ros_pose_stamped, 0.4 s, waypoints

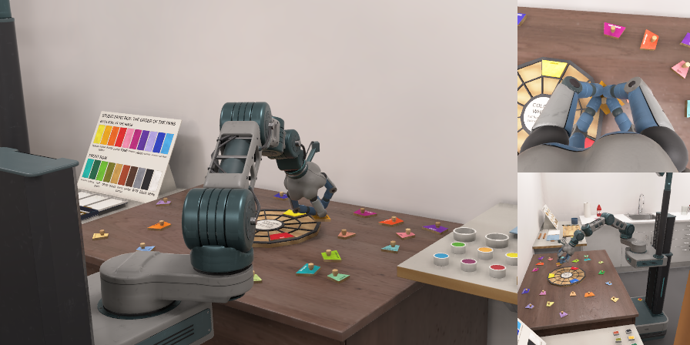R 754 85 925, 63 6 -77, -47 -75 -45, 13, tips 0 -13 154, 10 0 152, 0 19 155, -18 0 156. Base. Camera -790 -1042 1508, 73 63 -25, 64 -76 -5
pose: {position: {x: 0.7544, y: 0.0854, z: 0.9255}, orientation: {x: -0.885, y: 0.319, z: -0.306, w: 0.146}}
gripper: {position: 0.0134}
thumb: {thumb_x: 0.0000, thumb_y: -0.0134, thumb_z: 0.1538}
index: {index_x: 0.0101, index_y: 0.0000, index_z: 0.1519}
middle: {middle_x: 0.0000, middle_y: 0.0190, middle_z: 0.1555}
ring: {ring_x: -0.0180, ring_y: 0.0000, ring_z: 0.1557}
base: {forward: 0.0000, left: 0.0000, turn_left: 0.000}

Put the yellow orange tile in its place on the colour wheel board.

pose: {position: {x: 0.7956, y: 0.1580, z: 0.9219}, orientation: {x: -0.902, y: 0.265, z: -0.298, w: 0.163}}
gripper: {position: 0.0000}
thumb: {thumb_x: 0.0000, thumb_y: -0.0127, thumb_z: 0.1534}
index: {index_x: 0.0083, index_y: 0.0000, index_z: 0.1507}
middle: {middle_x: 0.0000, middle_y: 0.0096, middle_z: 0.1509}
ring: {ring_x: -0.0081, ring_y: 0.0000, ring_z: 0.1508}
base: {forward: 0.0001, left: 0.0000, turn_left: 0.000}
